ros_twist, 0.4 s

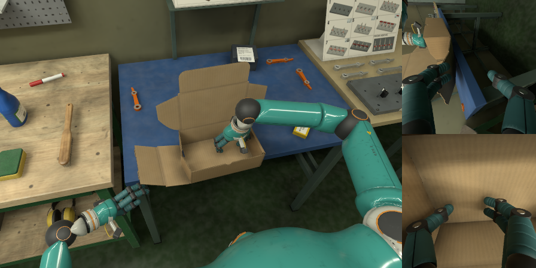R 523 -64 871, 21 5 -98, -6 100 4, 56, tips 0 -38 145, 12 35 146, -12 35 146. L 404 271 851, 44 -83 -35, -2 38 -93, 69, tips 0 44 145, 12 -42 146, -12 -41 146. Base. Camera 23 181 1608, 60 -17 -78, -23 -97 3

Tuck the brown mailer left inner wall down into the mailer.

right_twist: {linear: {x: 0.000, y: 0.000, z: 0.000}, angular: {x: 0.00, y: 0.00, z: 0.00}}
right_gripper: {position: 0.055}
right_thumb: {thumb_x: 0.000, thumb_y: 0.003, thumb_z: 0.001}
right_index: {index_x: 0.000, index_y: 0.002, index_z: 0.004}
right_middle: {middle_x: 0.000, middle_y: 0.000, middle_z: 0.000}
left_twist: {linear: {x: 0.012, y: -0.081, z: 0.125}, angular: {x: 0.31, y: 0.10, z: -0.19}}
left_gripper: {position: 0.069}
left_thumb: {thumb_x: 0.000, thumb_y: 0.000, thumb_z: 0.000}
left_index: {index_x: 0.000, index_y: 0.000, index_z: 0.000}
left_middle: {middle_x: 0.000, middle_y: 0.000, middle_z: 0.000}
cmd_vel: {linear: {x: 0.000, y: 0.000}, angular: {z: 0.000}}
